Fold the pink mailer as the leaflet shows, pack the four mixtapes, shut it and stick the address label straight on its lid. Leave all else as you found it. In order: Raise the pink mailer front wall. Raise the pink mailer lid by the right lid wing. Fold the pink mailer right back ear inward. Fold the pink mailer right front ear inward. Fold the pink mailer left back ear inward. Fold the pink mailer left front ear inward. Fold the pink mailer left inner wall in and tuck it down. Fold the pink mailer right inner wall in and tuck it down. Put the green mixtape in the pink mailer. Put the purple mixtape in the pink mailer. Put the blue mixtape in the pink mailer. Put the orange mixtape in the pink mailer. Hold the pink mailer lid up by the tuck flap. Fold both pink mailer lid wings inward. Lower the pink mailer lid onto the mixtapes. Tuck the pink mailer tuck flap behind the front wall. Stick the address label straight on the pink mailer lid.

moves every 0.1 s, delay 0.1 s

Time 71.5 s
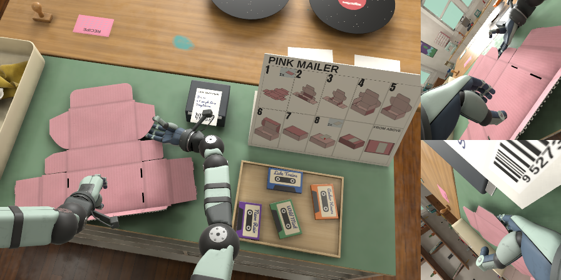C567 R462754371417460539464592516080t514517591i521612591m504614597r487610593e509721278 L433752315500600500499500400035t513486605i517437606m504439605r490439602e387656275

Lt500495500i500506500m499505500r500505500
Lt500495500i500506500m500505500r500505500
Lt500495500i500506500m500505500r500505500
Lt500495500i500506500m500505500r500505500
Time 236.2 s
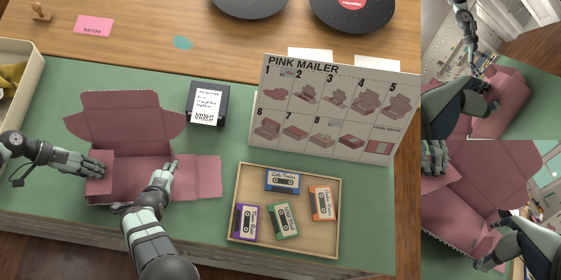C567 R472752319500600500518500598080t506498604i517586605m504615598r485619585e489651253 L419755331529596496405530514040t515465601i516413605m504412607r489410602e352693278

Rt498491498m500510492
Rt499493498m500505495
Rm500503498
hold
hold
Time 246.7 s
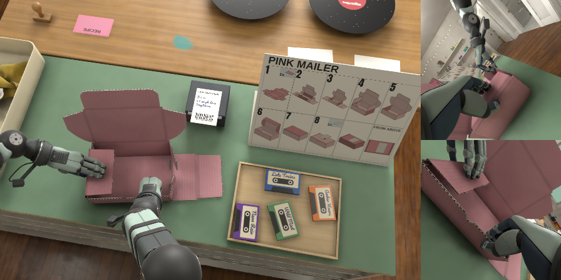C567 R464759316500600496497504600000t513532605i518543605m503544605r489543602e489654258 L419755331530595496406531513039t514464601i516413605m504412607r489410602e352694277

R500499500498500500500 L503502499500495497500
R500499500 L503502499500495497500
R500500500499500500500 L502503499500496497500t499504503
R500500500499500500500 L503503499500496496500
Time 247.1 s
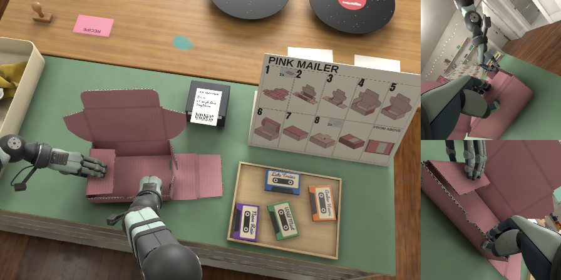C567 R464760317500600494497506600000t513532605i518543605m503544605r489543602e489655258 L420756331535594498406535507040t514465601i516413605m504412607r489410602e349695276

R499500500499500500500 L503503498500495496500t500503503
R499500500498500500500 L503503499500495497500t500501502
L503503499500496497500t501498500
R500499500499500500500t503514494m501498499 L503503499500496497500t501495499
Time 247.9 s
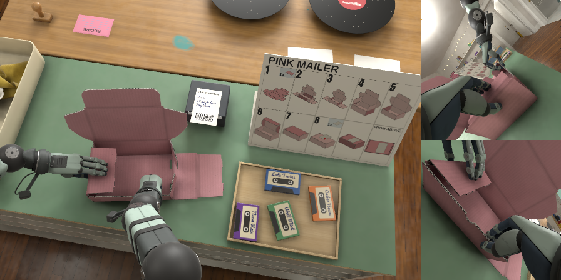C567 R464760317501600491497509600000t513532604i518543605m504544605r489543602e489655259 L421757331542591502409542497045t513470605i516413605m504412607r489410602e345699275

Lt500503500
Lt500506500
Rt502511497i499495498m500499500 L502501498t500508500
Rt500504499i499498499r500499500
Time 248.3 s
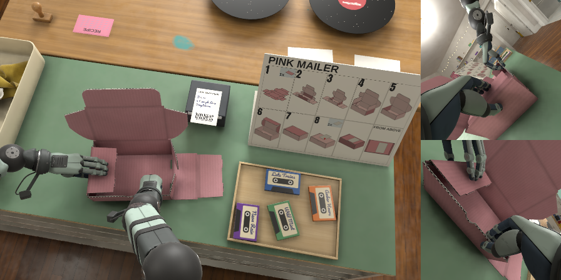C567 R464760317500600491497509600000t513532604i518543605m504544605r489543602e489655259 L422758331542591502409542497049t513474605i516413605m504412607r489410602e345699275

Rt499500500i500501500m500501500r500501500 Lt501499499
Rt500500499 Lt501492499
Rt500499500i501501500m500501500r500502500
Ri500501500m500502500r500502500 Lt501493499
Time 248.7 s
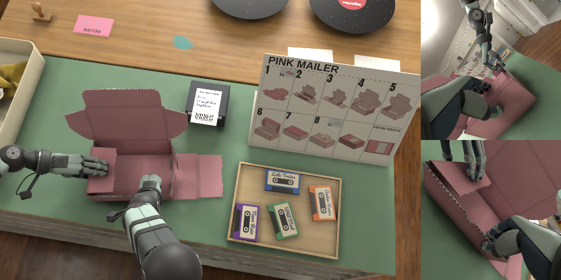C567 R464759317500600491497509600002t513530605i518544605m504545605r489544602e489655259 L422758331543590502410543497049t514474605i516413605m504412606r489410602e345699275

Rt500497500i500503500m500504500r500504500 Lt502488497
Rt501494499i500509500m500508500r500508500 Lt502488497
Rt501489499i500512500m500511500r500510500 Lt502488496
Rt500489500i500513500m500512500r500512500 Lt501491497
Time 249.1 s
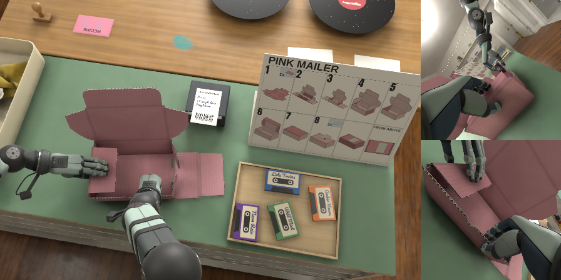C567 R464759317500600491497509600011t513526604i519550605m504550605r489550602e489655259 L422758331542591502409542497042t515466604i516412605m504410606r489410602e345699275

Rt499489500i499512500m500512500r500509500 Lt500496498m500503501
Rt499492500i499509500m500509500r500510500 Lt500500499m500504501
Rt500496500r500508500
hold
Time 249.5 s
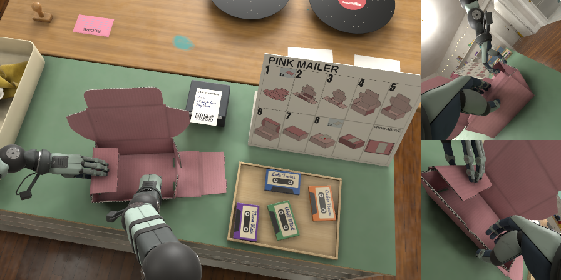C567 R464759317500600491497509600037t513514604i518564605m504564605r489562602e489655259 L422758331542591502410542498040t515464602i516412605m504411607r489410602e345699275

Ri500501500 Lt499505501
Lt499506502
hold
Lt499501501
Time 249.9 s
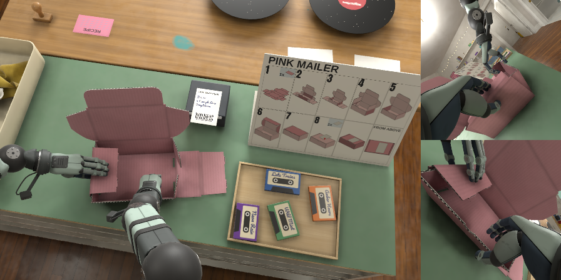C567 R464759317500600491497509600039t513513604i518565605m504565605r489566602e489655259 L422758331543591502410543498044t515469603i516413605m504412607r489410602e345699275

Lt500499500
hold
Lt500499500
R500498499
R500490499
R501481499
R501478499500498500500
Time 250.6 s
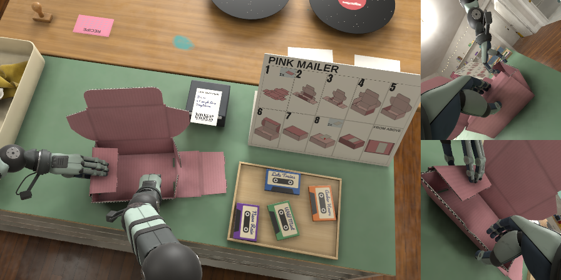C567 R464757317500600491497509600039t513513604i518565605m504565605r489566602e490653256 L422758331543590502410543498044t514468604i516413605m504412607r489410602e345699275

R501481500500495500500
R502487502501491501500
R504493504502487501500
R506496505502485501500
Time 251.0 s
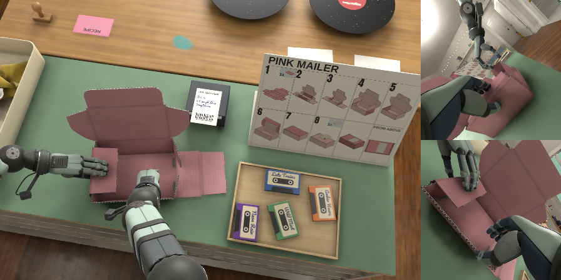C567 R464750318501600492487508599039t513513604i518565605m504565605r489566602e495651253 L422758331543590502410543497043t514468604i516413605m504412607r489410602e345699275

R508497507502484501500
R509497510502484501500
R511497512502484501500
R511498513502484501500
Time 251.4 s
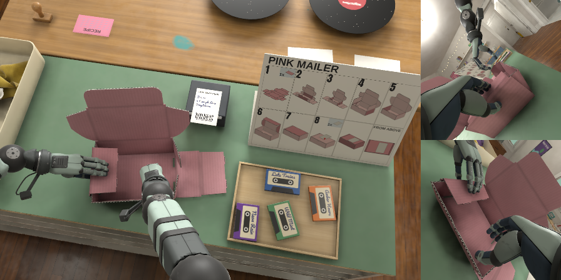C567 R467749322501600495464505593039t513513604i518565605m504565605r489566602e503653254 L422758331543590502410543498043t514468604i516413605m504412607r489410602e345699275

R511498514502484501500
R511499513502484501500
R511499513502484501500
R510500512502485501500
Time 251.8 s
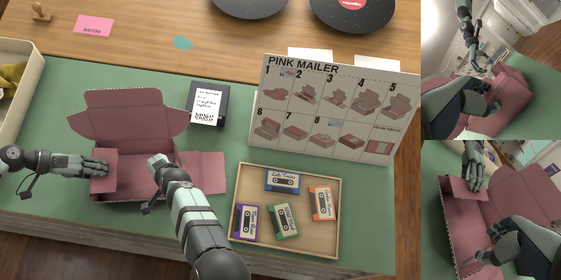C567 R472748328501600498443502582039t513513604i518565605m504565605r489566602e510657257 L422758331543590502410543498043t514468604i516413605m504412607r489410602e345699275

R508499512501485501500
R507499511499485501500
R506499511497484501500
R506500510497485501500
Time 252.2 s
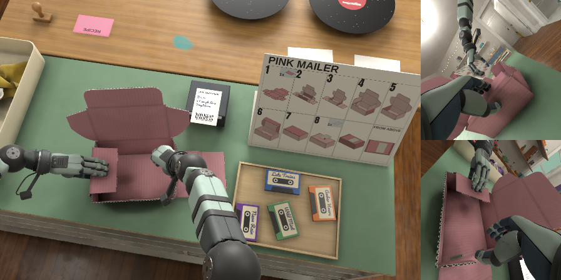C567 R475748333500600498426501567039t513513604i518565605m504565605r489566602e513663262 L422758331542591502410543498043t514468604i516413605m504412607r489410602e345699275

R507500509497485501500
R507500509497485502500
R507500509497484502500
R506501510496484501500
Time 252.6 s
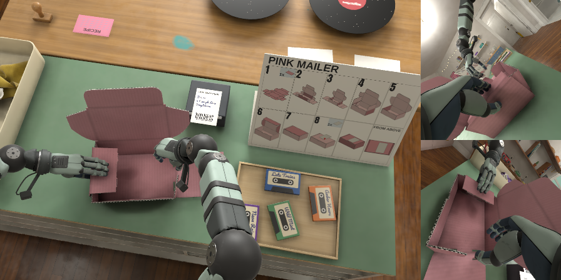C567 R478748338499600493413502548039t513513604i518565605m504565605r489566602e514671268 L422758331542591502410543498043t514468604i516413605m504412607r489410602e345699275

R505501510496485501500
R504501510497485501500
R504501509497485501500
R503501508497487501500
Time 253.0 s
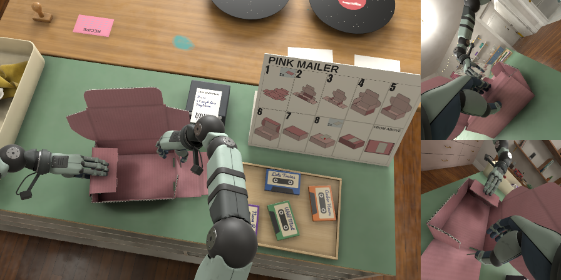C567 R480749342500599487404503527039t513513604i518565605m504565605r489566602e513684276 L422758331542591502410542498043t514468604i516413605m504412607r489410602e345699275

R503501505498491501500
R502500502499495500500
hold
hold
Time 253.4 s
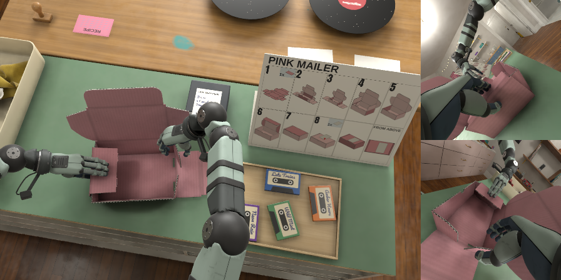C567 R481749345501599485401503515039t513513604i518565605m504565605r489566602e511691279 L422758331542591502410543498043t514468604i516413605m504412607r489410602e345699275

hold
Rt501506500i500506500m500505500r500506500
Rt500505501m500506501r501506500
Rt500508500m500506501r501506500
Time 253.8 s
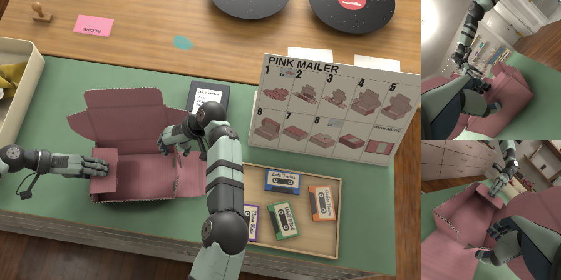C567 R481749345501599485401503515040t513517605i518569605m504569605r489570602e511691279 L422758331542591502410542498043t514468604i516413605m504412607r489410602e345699275

Rt500508500m500506501r501506500
Rt501509499i500501500m500506500r500506500
Rt501509499m500506500r500506500
Rt501509499m500506500r500506500
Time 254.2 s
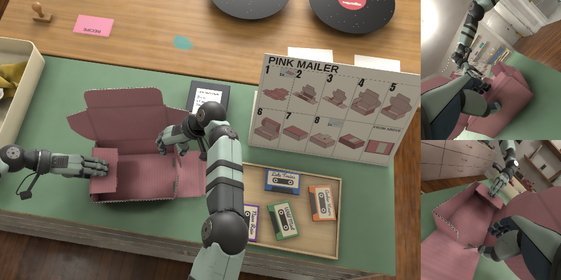C567 R481749345501599485401503515035t514526604i518571605m504576606r490577602e511691279 L422758331542591502410542498043t514468604i516413605m504412607r489410602e345699275

Rt501508499m500506500r500505500
Rt501508499m500506500r500504500
Rt501509498m500506499r500503500
Rt501508498m500506500r500503500
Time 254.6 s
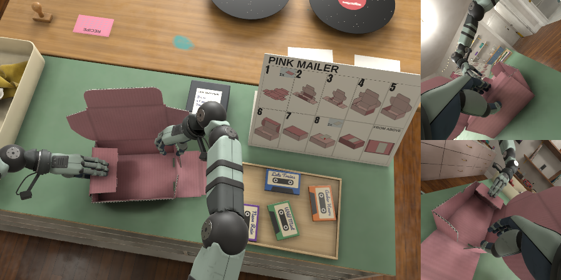C567 R481749345501599485401503515029t515536603i518571605m504583606r490583602e511691279 L422758331542591502410542498043t514468604i516413605m504412607r489410602e345699275

Rm500506499r500503500
Ri500504501r499506500
Rt500501500
Ri500504501m500501500e500499500
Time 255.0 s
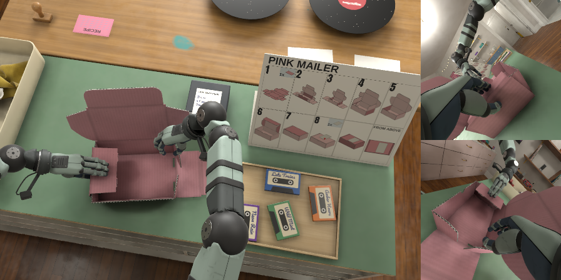C567 R481749345501599485401503515028t516541601i518575606m504589605r489589602e511691279 L422758331542591502410542498043t514468604i516413605m504412607r489410602e345699275

Ri500505500
Ri500505500
Ri500506499
R498498498501503500500i500505499
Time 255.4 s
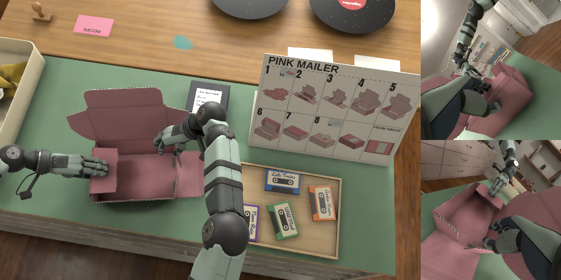C567 R481749345501599485401503515031t516541602i518581606m504589605r489590602e511689278 L422758331542591502410542498043t514468604i516413605m504412607r489410602e345699275

R495496495503506500500i500505499
R491494492505509500500e513481487
R488492489507512501500i500502500e518479483
R487492486507514500500i500503499
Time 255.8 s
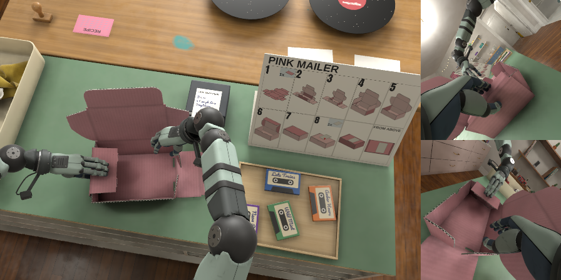C567 R477748342498600491404501528034t516541602i518586605m504589605r489590602e517681273 L422758331543590502410543498043t514468604i516413605m504412607r489410602e345699275

R486493486507515500500i500503499
R485496485507515501500
R485498485506515502500
R484499485505516503500
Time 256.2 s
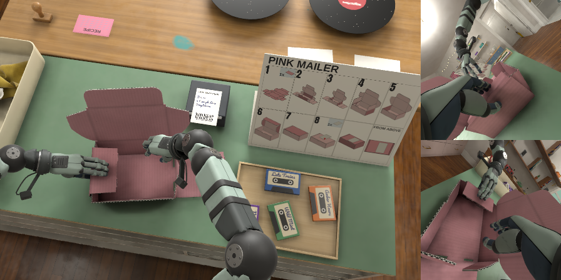C567 R471746337496600501412496548034t516541602i518587605m504589605r489590602e523673265 L422758331542591502410542498043t514468604i516413605m504412607r489410602e345699275

R483500486505516504500
R483500486504516504500
R483499485504515504500
R482499484504515504500e503497496
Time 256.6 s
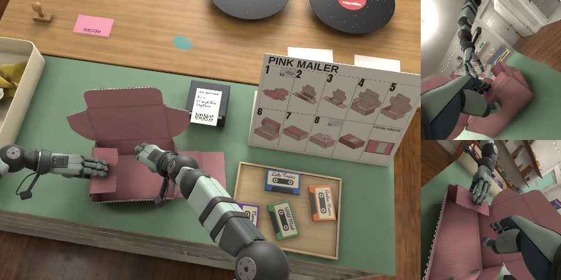C567 R464746331492599509426488567034t516541602i518587605m504589605r489590602e526670261 L422758331542591502410542498043t514468604i516413605m504412607r489410602e345699275

R482499483504516504500
R482500482504516504500
R482500481504516504500
R482500481505515504500
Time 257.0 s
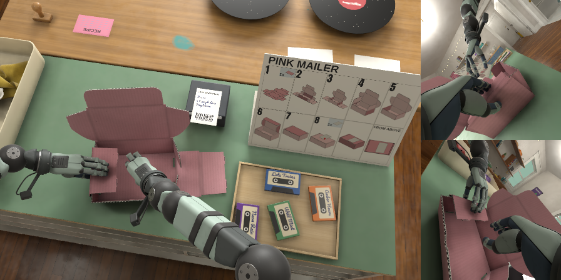C567 R456746324489598517445480581035t516541602i518587605m504589605r489590602e524668260 L422758331542591502410542498043t514468604i516413605m504412607r489410602e345699275

R482501482506515504500
R481503481507515503500
R480505480508514503500
R480507479508514503500
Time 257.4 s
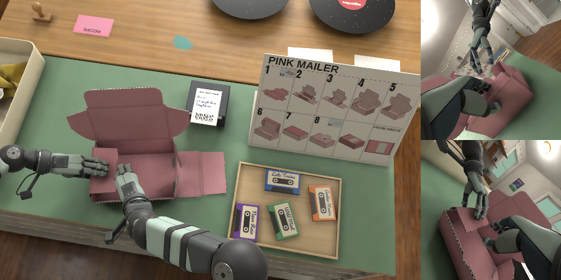C567 R448747317489595529464469588035t516541602i518587605m504589605r489590602e511662262 L422758331542591502410542498043t514468604i516413605m504412607r489410602e345699275

R482510478508514503500
R484510480508512503500
R486508484507510503500
R491505490504506502500
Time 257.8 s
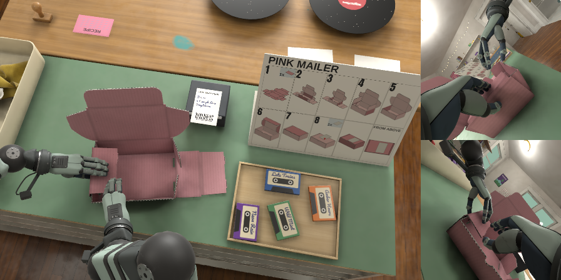C567 R441751310492591541481458589035t516541602i518588605m504589605r489590602e479660263 L422758331543590502410543498043t514468604i516413605m504412607r489410602e345699275

R497502495502503501500
hold
R502500499
hold
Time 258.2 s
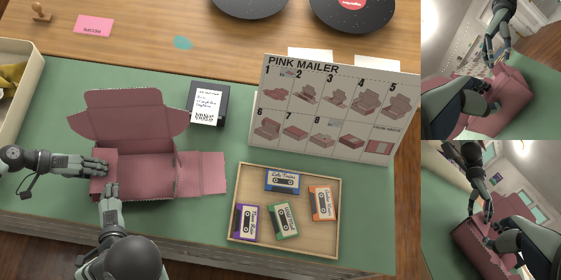C567 R440752309492590543484456588035t516541602i518588605m504589605r489590602e473661262 L422758331542591502409542498043t514468604i516413605m504412607r489410602e345699275

hold
R500503499
R501507499501500500500
R501511500503500501500
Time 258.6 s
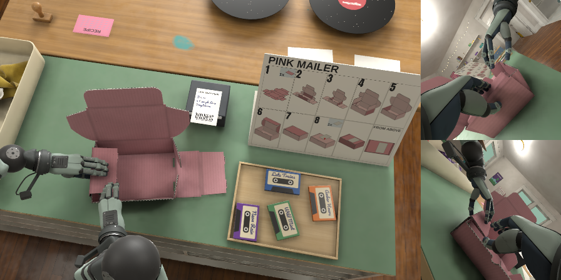C567 R440753309492590543484456588035t516541602i518588605m504589605r489590602e472662263 L422758331542591502410543498043t514468604i516413605m504412607r489410602e345699275

R500514500504500501500
R500513500503500501500e483519509
R500508501503500501500e494515510
R501503504e506510510
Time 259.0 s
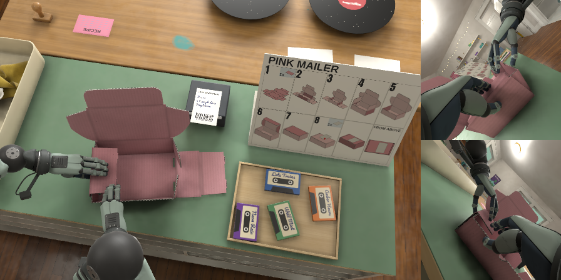C567 R439758310491588548484452586035t516541602i518588605m504589605r489590602e465669266 L422758331543590502410543498043t514468604i516413605m504412607r489410602e345699275

R501501507e515507511
R501500509e518504510
R501500509t500501499e514503507
R501500507499500499500t500501498e514500505
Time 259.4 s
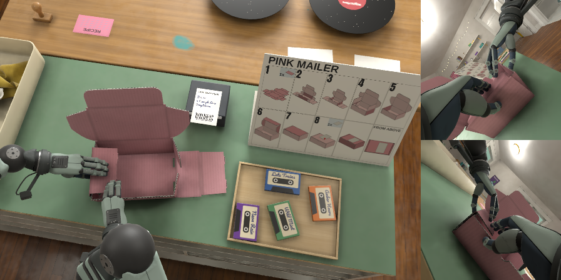C567 R440758313491587548484451586035t516541602i518588605m504589605r489590602e470670269 L422758331542591502410542497043t514468604i516413605m504412607r489410602e345699275

R501500503496500499500t499500498e518497503
R500500501494500499500
R500500500495500500500t500502497
R500500499497500500500t500506496i500503499
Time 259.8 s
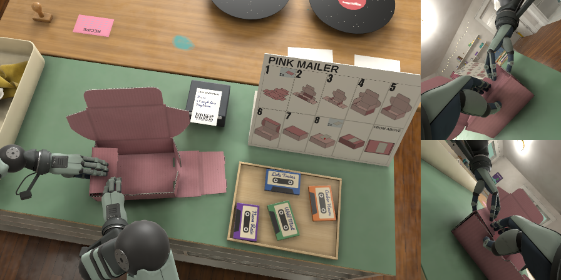C567 R440759314492590542484457589035t515541600i518588605m504589605r489590602e477669270 L422758331542591502409542497043t514468604i516413605m504412607r489410602e345699275

R500500499t501509495i500504498
Rt501510496
Rt501509498
Rt500505501
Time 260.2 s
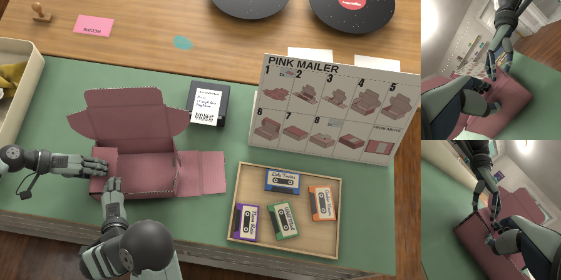C567 R439759314492591541484458589028t516549596i518589604m504589605r489590602e477668270 L422758331542591502409542497043t514468604i516413605m504413607r489410602e345699275

Rt499498504i500504498
Rt498491506i501505498
Rt497484506i501506497 Lt499507501
Rt498482504i500501500 Lt499510501
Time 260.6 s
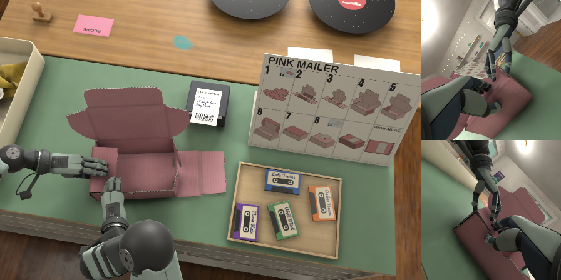C567 R439759314492591541484458589036t515542602i518592603m504589605r489590602e477668270 L422758331542591502409542497044t514469604i516413605m504413607r489410602e345699275

Rt500486502i500498501 L501500499t499514501
Rt501490500 Lt499514501
Rt502505498i500498501 Lt498514500
Rt502510498 Lt498514499
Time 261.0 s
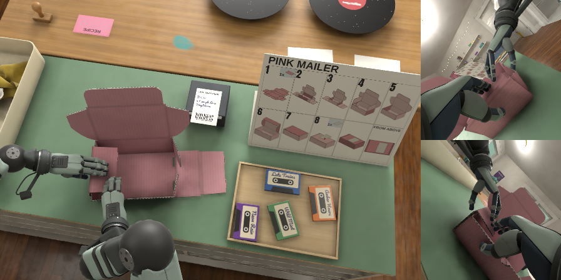C567 R439759315492591541484458589048t515529604i518590604m504589605r489590602e477668270 L422758331542591502410542497060t512485605i516413605m504413607r489410602e345699275

Rt501514497 Lt498511499
Rt502521493
Rt503524489i499498501
Rt503522488i499497501 Lt500501500
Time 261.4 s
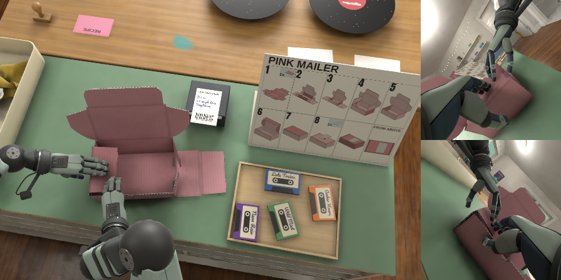C567 R439759314492591541484458589029t517548599i518590604m504590605r489590602e477668270 L422758331542591502410542497071t511496604i516413605m504413607r489410602e345699275

Rt502511493i499496501
Rt499497500
Rt498487504i500498501
Rt499487504i501496502 L500499499
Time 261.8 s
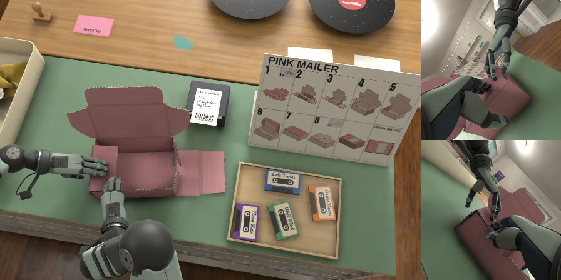C567 R439759315492591542484458589023t517553595i517588605m504589605r489590602e477668270 L422758331542591502409542497071t511496605i516413605m504413607r489410602e345699275

Rt500487504i501493502 L495494498
Rt498488504i502495502 L489488498499500500500
Rt496488503i502500500 L488488499497497498500e489503493
Rt496488503i502507498 L491494500494493496500e489510494
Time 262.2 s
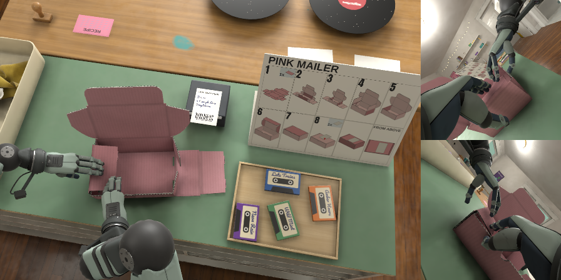C567 R439758315492591542484457589036t515538600i518584606m504589605r489590602e477668270 L418755331543590501410543495070t511496605i516413605m504414607r489410602e342698273

Rt502501500i501510496 L493498501491490494500
Rt504506500i499509496 L495498502489490493500
Rt502508500i498509496 L496499501489490492500
Rt501509500i497506497 L497499501489489492500
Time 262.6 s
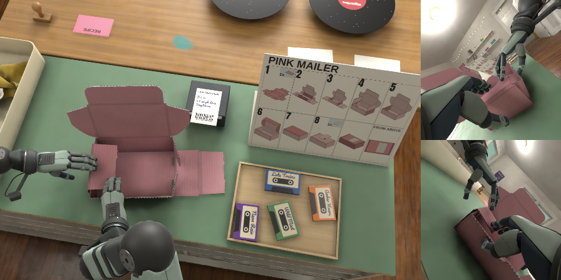C567 R439759314492591541484458589041t517538601i518592603m504590605r489590602e478668270 L416754331552585494417550475070t511496605i516413605m504414607r489410602e337704270

Rt500512498i499500500 L498500501489489493500
R501499499t501514496i500495502 L499500502490489493500
Rt500513494m499498500 L499499503490489492500
Rt500506496i501496502m499497501 L499499503489489492500
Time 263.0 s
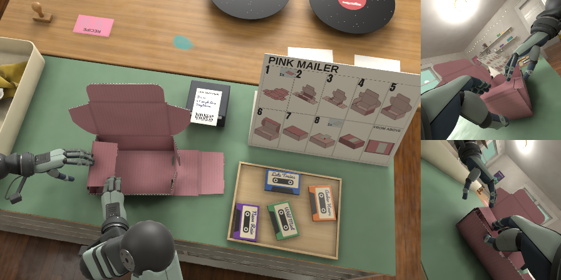C567 R439759315492591541484458589028t517550599i517591603m503590605r489590602e478668270 L415754333563577491428553455070t511496605i516413605m504414607r489410602e334709268

Rt497492502m499496501 L500500504489489493500
Rt497487503m500496501 L501500505490489493500
Rt498485503m501497500 L502500505491491494500
Rt500493502m502498500 L501501504493493495500
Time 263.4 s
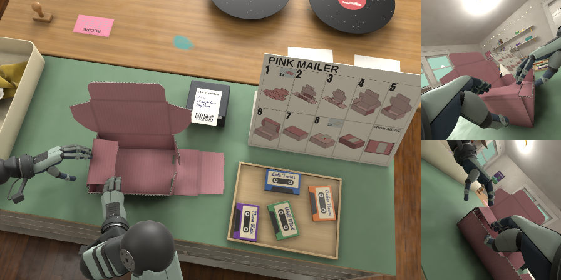C567 R439759315492591542484458589035t514541600i518589604m503588606r489590602e478668270 L415754335572569490442551436070t511496605i516413605m504414607r489410602e332713267

Rt501499501m502500500 L501500502496496497500
Rt501503501m500502500
hold
Ri500498500m499503499
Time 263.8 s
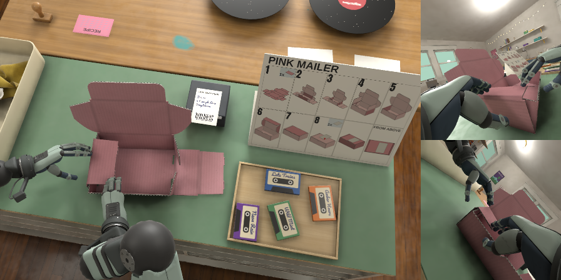C567 R439759315492591541484458589036t515541602i518590604m504588606r489590602e478668270 L415754336574567490446550433070t511496605i516413605m504414607r489410602e332714266

Ri500497501m499503499
Ri500496501m499504499 L500500502498498499500
Ri500493502m499505499 L498500505495495498500
Rm500505499 L497500508492493497500
Ri501493502m501500500 L496500510490491495500
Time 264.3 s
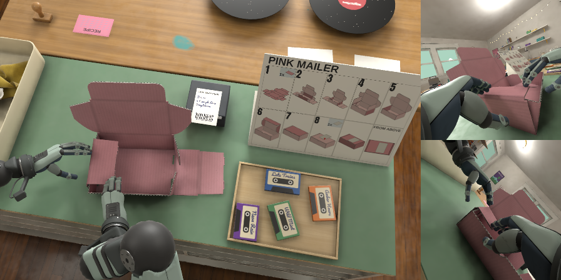C567 R439759315492591542484458589036t516541602i518587605m503592605r489590602e478668270 L415754337576565490450547428070t511496605i516413605m504414607r489410602e332715266

Ri501493502m501497501 L498501510489489494500
L498502509489489495500
Ri500493502 L500502508489490495500
Ri499494502 L501502507489490495500
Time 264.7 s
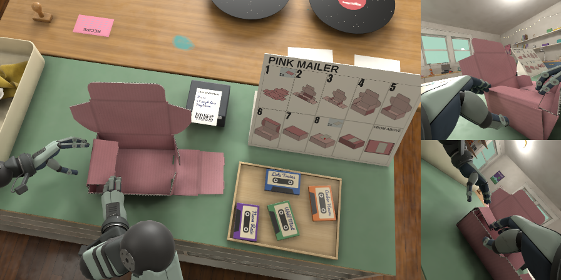C567 R439759315492591542484458589033t516541602i518584606m503590605r489590602e478668270 L413755342582557492465538414070t511496605i516413605m504414607r489410602e332717266

Ri499496501 L502503505488490495500
Ri498502499 L502503503487491494500
Ri499509497 L503504502487492494500
Ri499512496 L504505502487493495500
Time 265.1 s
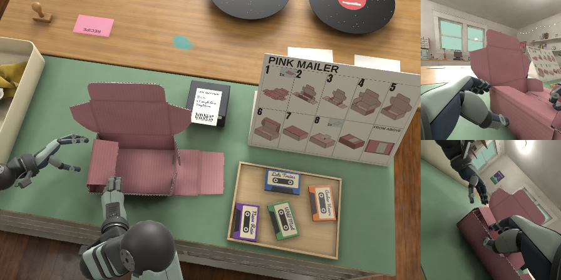C567 R439759315492591542484458589032t516541602i517582606m503590605r489590602e478668270 L414756344587548494480523405070t511496605i516413605m504414607r489410602e332719266

Ri501510496 L505505504487493495500
Ri502510496 L505504506487493494500
Ri502503499m500499500 L505504513487493493500e511510508
Ri501499501 L505505521488495492500e517512512
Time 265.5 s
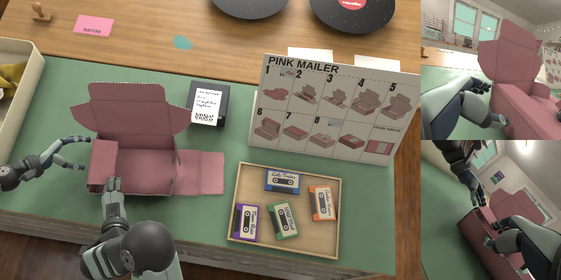C567 R439759314492591541484458589038t516541602i518594602m504590605r489590602e478668270 L416758347592539494492505400070t511496605i516413605m504414607r489410602e334721268

Ri500495502 L505504521491501494500e521509515
Rm499498500 L505501514494507496500
L506498508497512498500
L507499504500515499500
